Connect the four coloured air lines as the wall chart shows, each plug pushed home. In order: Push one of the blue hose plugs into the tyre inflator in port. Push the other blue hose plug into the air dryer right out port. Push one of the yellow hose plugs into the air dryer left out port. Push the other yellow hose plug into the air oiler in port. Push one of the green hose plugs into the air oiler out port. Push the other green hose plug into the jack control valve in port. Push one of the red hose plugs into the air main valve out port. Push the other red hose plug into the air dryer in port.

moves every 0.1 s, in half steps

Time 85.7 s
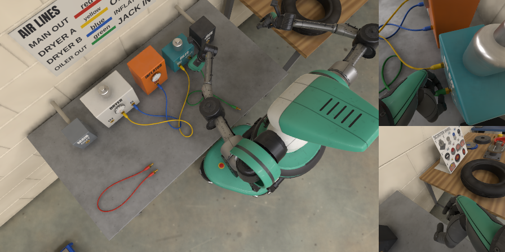C576 R596799462437577511550529582013t518527606i517567607m507544574r490540566l478539559e688738399 L509831424498581559557453567001t515464605i518442608m506455563r490457556l478459551e529767331

L478496523e535480522
L477496522e536486523
L484498517e524490515
L488498513e513492510
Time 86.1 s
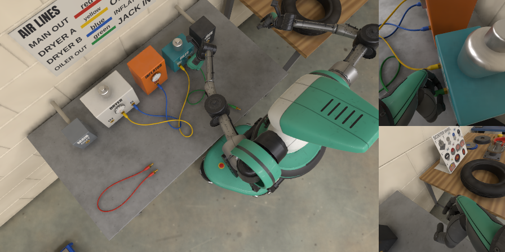C576 R597799462437577511550529582013t518527606i517567607m507544574r490540566l478539559e689738399 L508830426497581559556452568000t512464604i518442608m506455563r490457556l478459551e534765333

L490498507
L496498502
L501500496
L504500493
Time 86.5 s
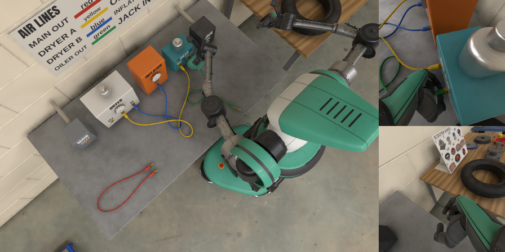C576 R596799462437577511550529582013t518527606i517567607m507544574r490540566l478539559e688738399 L508830425497580559557452567001t513464605i518442608m506455563r490457556l478459551e529766331

L504500493
hold
hold
hold
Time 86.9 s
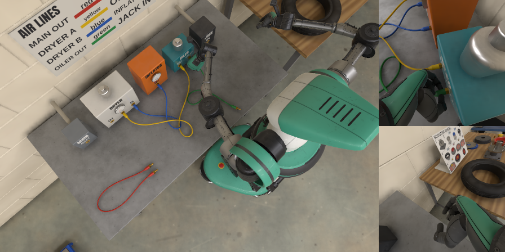C576 R596799463437577511550529581013t518527606i517567607m507544574r490540566l478539559e688738399 L508830425497580559557453567001t515465605i519442608m506455563r490457556l478459551e528766330

R494498497500498500500
R483496495501496501500
R470494491503492500500
R466494490503490500500e492568506
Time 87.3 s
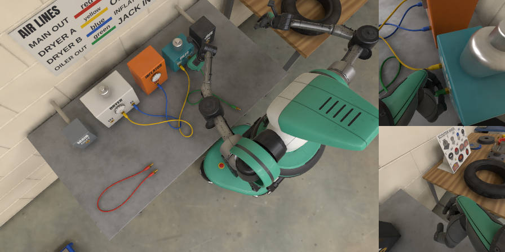C576 R592799461437577509547529584013t518527606i517567607m507544574r490540566l478539559e688743400 L508830425497581559557453567001t515465605i519443609m506455563r490457556l478459551e528766330

R471492492504492501500e489588500
R489494498e493594490
R507494504501504501500e494596480
R524498509500508500500e494588475
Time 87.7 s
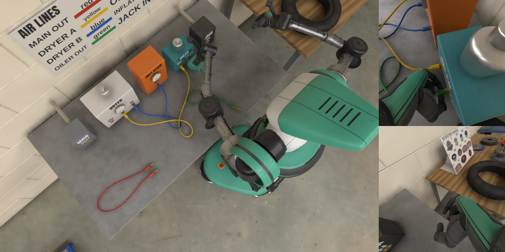C576 R590798462436576509546528584013t518527606i517567607m507544574r490540566l478539559e686762399 L508830425497581559557453567001t515465605i519443609m506455563r490457556l478459551e528767330

R534504510499510499500e496572472
R533506506497508500500e498550476
R520504502499506499500e500526486
hold
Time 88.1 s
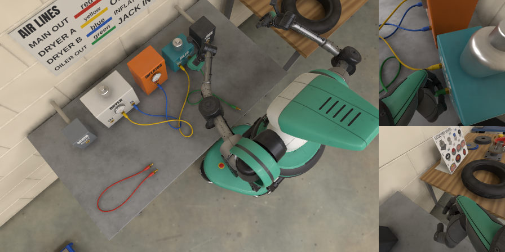C576 R596800463437577511550529581013t518527606i517567607m507544574r490540566l478539559e686773394 L508830425497581559557453567001t515465605i519443609m506455563r490457556l478459551e528767330

R501498499
hold
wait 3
R500496497
hold
